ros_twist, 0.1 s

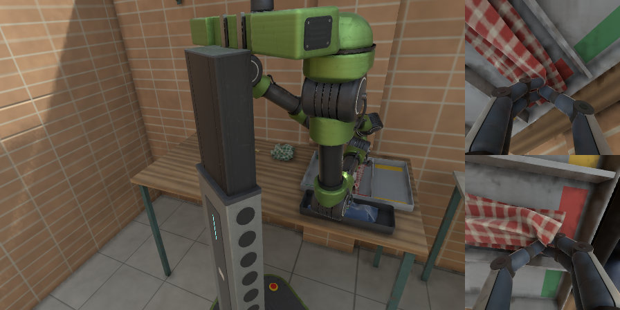R 504 35 40, 0 0 -100, -63 -77 0, 0, tips 0 -5 142, 12 6 144, -12 6 144. L 715 176 46, 0 0 -100, 19 98 0, 0, tips 0 4 141, 12 -6 144, -12 -7 144. Base. Camera -382 -661 771, 36 81 -47, 89 -45 -8

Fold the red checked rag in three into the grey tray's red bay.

right_twist: {linear: {x: -0.010, y: 0.019, z: -0.019}, angular: {x: 0.00, y: 0.00, z: 0.00}}
right_gripper: {position: 0.001}
right_thumb: {thumb_x: 0.000, thumb_y: 0.000, thumb_z: 0.000}
right_index: {index_x: 0.000, index_y: 0.000, index_z: 0.000}
right_middle: {middle_x: 0.000, middle_y: 0.000, middle_z: 0.000}
left_twist: {linear: {x: -0.001, y: 0.006, z: -0.019}, angular: {x: 0.00, y: 0.00, z: 0.00}}
left_gripper: {position: 0.000}
left_thumb: {thumb_x: 0.000, thumb_y: 0.000, thumb_z: 0.000}
left_index: {index_x: 0.000, index_y: 0.000, index_z: 0.000}
left_middle: {middle_x: 0.000, middle_y: 0.000, middle_z: 0.000}
cmd_vel: {linear: {x: 0.000, y: 0.000}, angular: {z: 0.00}}
